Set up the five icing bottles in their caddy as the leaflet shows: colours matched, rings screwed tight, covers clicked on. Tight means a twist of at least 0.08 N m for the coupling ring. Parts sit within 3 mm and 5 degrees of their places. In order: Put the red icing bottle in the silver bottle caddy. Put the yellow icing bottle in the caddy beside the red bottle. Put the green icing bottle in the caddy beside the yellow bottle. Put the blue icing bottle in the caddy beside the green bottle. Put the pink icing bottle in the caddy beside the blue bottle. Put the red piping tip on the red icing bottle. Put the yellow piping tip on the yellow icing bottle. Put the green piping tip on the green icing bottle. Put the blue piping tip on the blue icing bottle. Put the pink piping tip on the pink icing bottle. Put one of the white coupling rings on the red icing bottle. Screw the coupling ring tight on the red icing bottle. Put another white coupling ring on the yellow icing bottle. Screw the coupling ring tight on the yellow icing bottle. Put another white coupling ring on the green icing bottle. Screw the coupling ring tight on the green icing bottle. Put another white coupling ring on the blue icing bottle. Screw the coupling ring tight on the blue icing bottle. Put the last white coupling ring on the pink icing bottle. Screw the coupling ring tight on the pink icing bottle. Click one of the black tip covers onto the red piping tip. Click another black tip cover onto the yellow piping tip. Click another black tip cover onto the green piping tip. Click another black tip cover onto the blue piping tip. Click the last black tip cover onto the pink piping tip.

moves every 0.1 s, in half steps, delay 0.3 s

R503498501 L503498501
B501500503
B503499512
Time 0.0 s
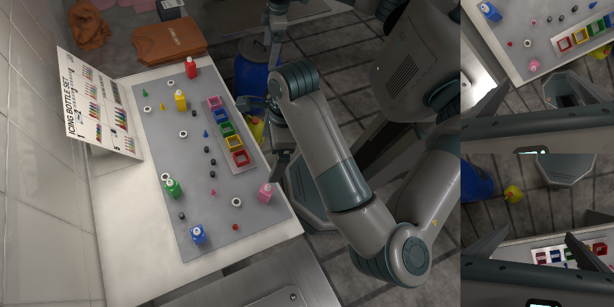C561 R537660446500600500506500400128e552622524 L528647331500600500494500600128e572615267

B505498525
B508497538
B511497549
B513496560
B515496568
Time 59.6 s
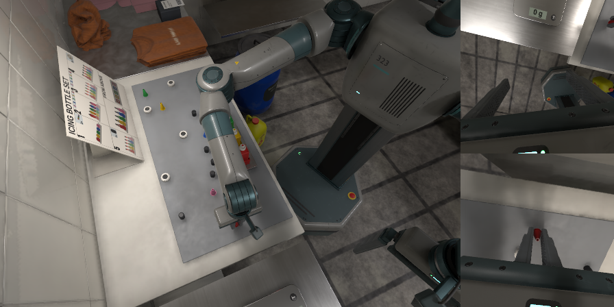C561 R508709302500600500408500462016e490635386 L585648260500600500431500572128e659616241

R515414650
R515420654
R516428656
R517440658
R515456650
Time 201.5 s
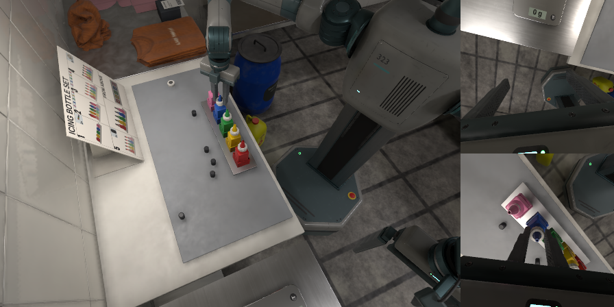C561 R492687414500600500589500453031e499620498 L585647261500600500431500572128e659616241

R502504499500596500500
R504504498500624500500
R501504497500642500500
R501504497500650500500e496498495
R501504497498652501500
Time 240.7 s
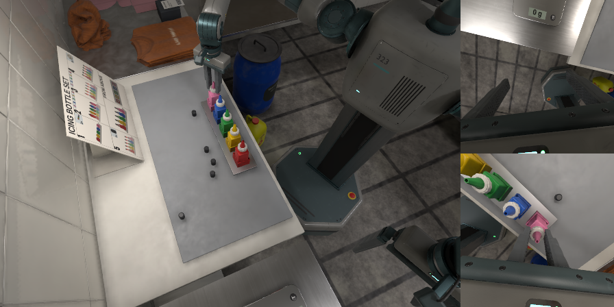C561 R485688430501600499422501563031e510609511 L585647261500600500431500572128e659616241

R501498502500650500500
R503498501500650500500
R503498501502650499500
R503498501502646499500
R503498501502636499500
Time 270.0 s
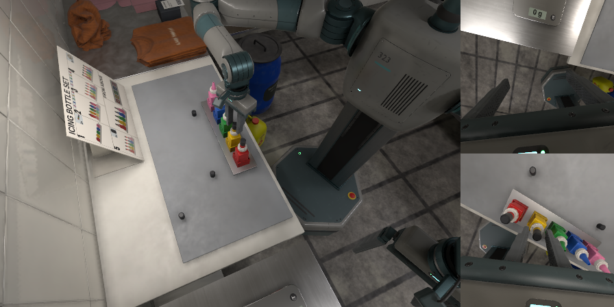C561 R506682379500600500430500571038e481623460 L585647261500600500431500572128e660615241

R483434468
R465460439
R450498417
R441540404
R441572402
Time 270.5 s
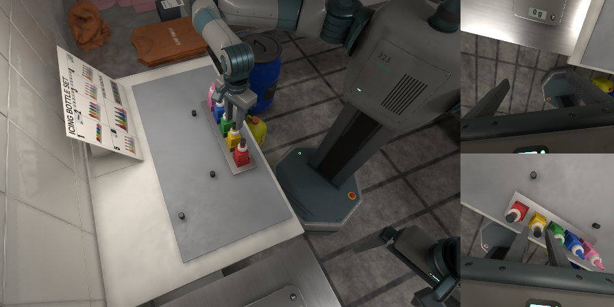C561 R504674377500600500430500571038e480620458 L585647261500600500431500572128e660615241

R442594406e495542425
R448606414
R454614426
R464616442
R476602463
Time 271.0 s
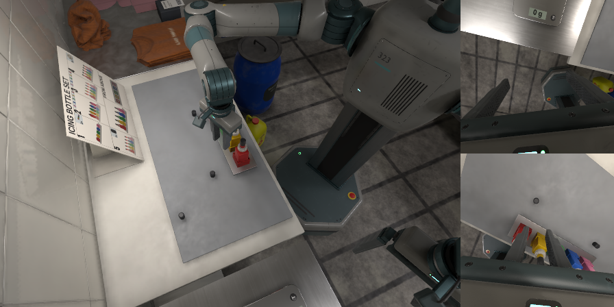C561 R493681359501600501430500571038e478624442 L585647260500600500431500572128e660615241

R487578482
R496546495
hold
R501506502
hold
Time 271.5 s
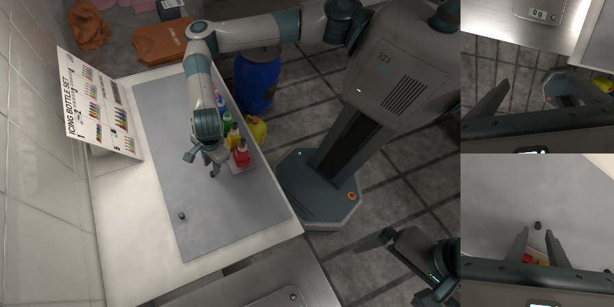C561 R486702347501600501430500571038e479634432 L585647260500600500431500572128e660615241

hold
R503502501
R501516502
R500532500
R498542501
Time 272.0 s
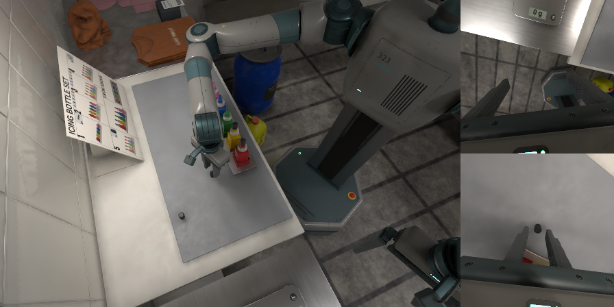C561 R486705347500600500430500571038e479636432 L585647260500600500431500572128e660615241

R500544500
R501538502
R503530501
R501518502
hold
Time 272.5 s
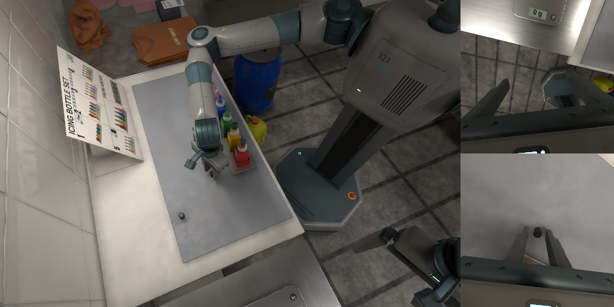C561 R486712347500600500430500571038e480638432 L585647260500600500431500572128e660615241

hold
hold
R503498501498500501474
hold
R501498502
R501498502500500500500
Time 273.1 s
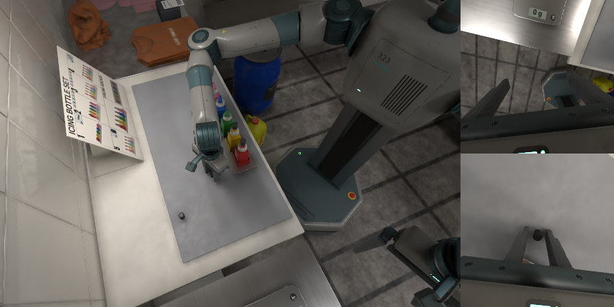C561 R486715347500600500430500571038e480640432 L585647260500600500431500572128e660615241

R501494502
R503472505
R504444509
R511406528
R517378550
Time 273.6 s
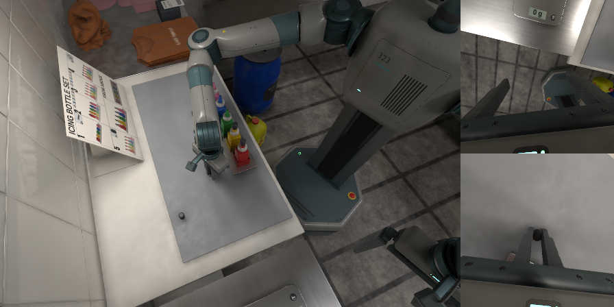C561 R486715347500600500430500571018e480641432 L585647260500600500431500572128e660615241

R522364574e491432562
R526364594e496428575
R531372612
R534380623
R536392633
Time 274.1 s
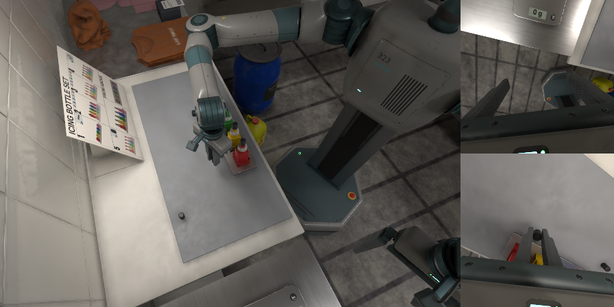C561 R488695355499600499430500571018e479632439 L585647260500600500431500572128e660615241

R540408640
R540438640
R537470631
R529508599
R520532561
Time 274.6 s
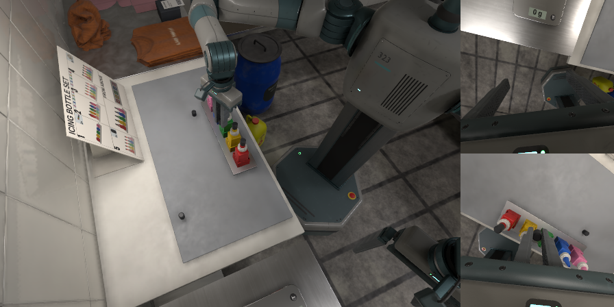C561 R495672380499600498430500571018e481620461 L585647261500600500431500572128e660615241

R512534530
hold
hold
R504500503
hold
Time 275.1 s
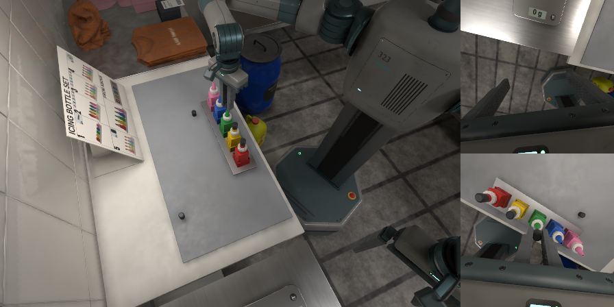C561 R499674396500600500430500571018e488619480 L585647261500600500431500572128e660615241

hold
R501514497
R497528495
R499536494
R498532496
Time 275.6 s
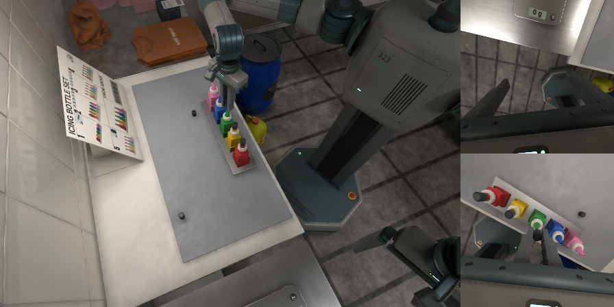C561 R499675397500600500430500571018e488619480 L585647261500600500431500572128e660615241

R502528499
R503522501
R504514503
hold
hold
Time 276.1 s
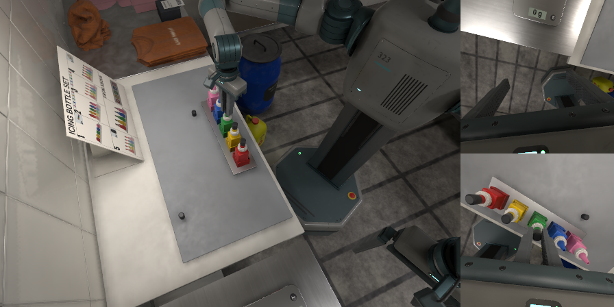C561 R499682396500600500430500571018e488621480 L585647261500600500431500572128e660615241

hold
R501498502500500500500
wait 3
R503498501500500500519
hold
hold
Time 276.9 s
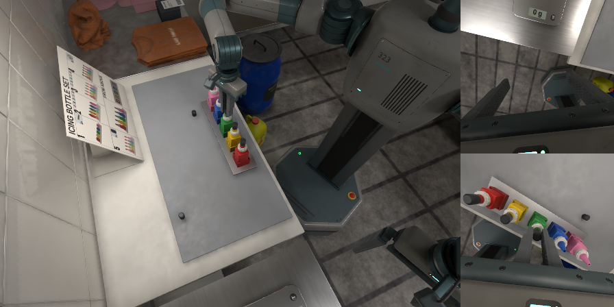C561 R499682396500600499430500571018e488622480 L585647261500600500431500572128e660615241

R502498499
R503490501
R503466501
R500440504
R492420511
R474426519
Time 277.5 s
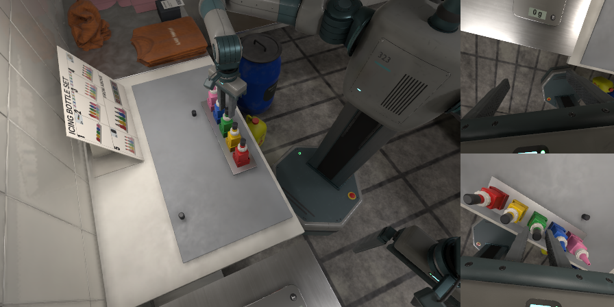C561 R499682396500600499430500571037e488622480 L585647261500600500431500572128e660615241

R447460538502500499500
R423506552
R406552564
R399584567
R400604569
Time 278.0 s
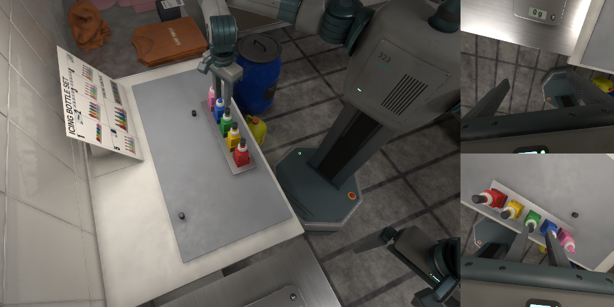C561 R493670399500600500430500571037e489618482 L585647260500600500431500572128e660615241

R405614565
R414620561
R425616551
R445598539
R465572525
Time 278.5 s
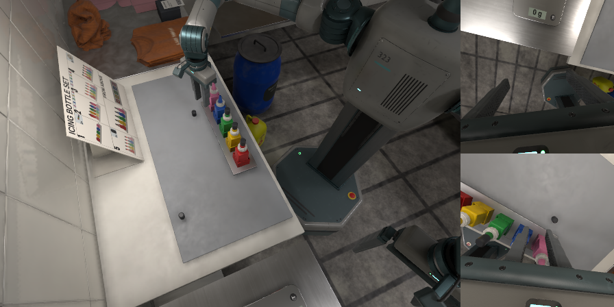C561 R473688412501600500430501571037e495620494 L585647261500600500431500572128e660615241

R484542512
hold
hold
hold
hold
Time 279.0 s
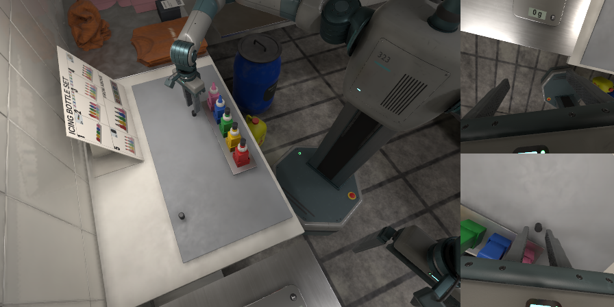C561 R464705419501600500430501571037e497622496 L585647261500600500431500572128e660615241

R501514497
R499530498
R499542498
R499542498499500503500
R500536500e493502490
R503528501e493500490
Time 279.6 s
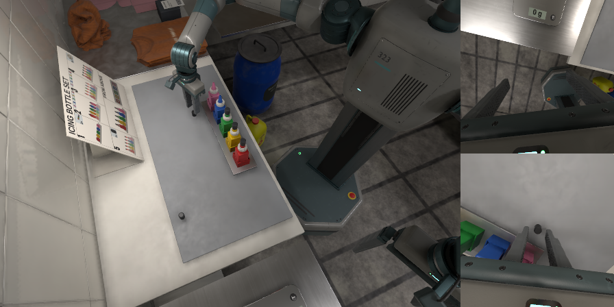C561 R463707419500600500430500571037e497623495 L585647261500600500431500572128e660615241

R503516501e496504491
R502506499500500500500e498508496
Re498506496
hold
hold
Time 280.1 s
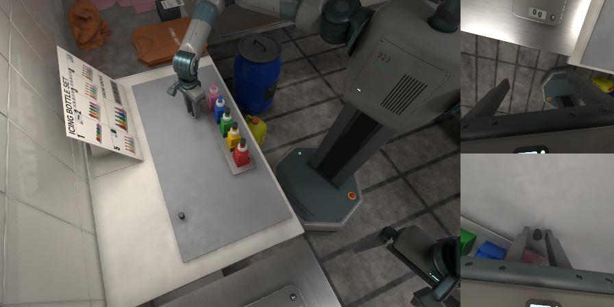C561 R463715418499600500430500571037e496624494 L585647261500600500431500572128e660615241

hold
R503498501500500500475
hold
hold
hold
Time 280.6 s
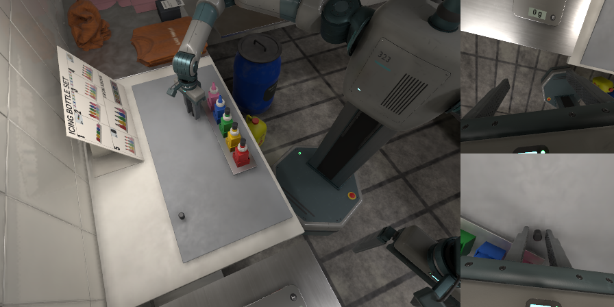C561 R463715418500600500430500571037e496625494 L585647261500600500431500572128e660615241

R503484501
R503460501
R508422498
R516386497
R531360496
R548346493
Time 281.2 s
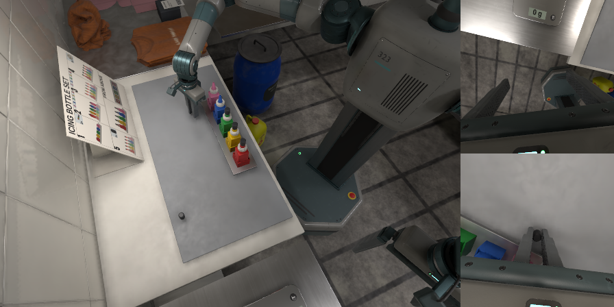C561 R463713419500600500430500571018e496624494 L585647261500600500431500572128e660615241

R569348487
R590358484
R606384481
R617416480
R606460481
